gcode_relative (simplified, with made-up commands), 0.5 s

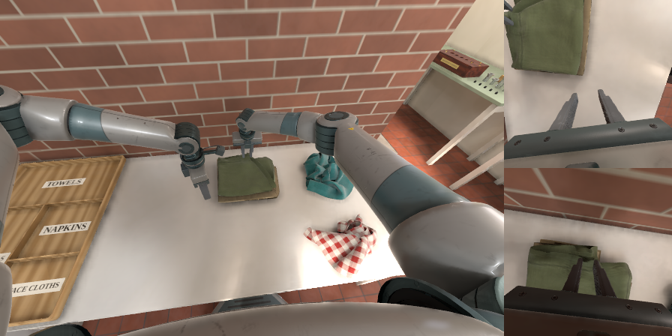R 778 -57 880, 22 0 -98, 0 -100 0, 26. L 523 126 973, 0 0 -100, -96 -27 0, 50. Base. Head -7 51. Camera 134 -8 1564, 63 -7 -78, -11 -99 0

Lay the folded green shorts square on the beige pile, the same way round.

T1 G91 G1 X0.2 Y0.9 Z-20.3
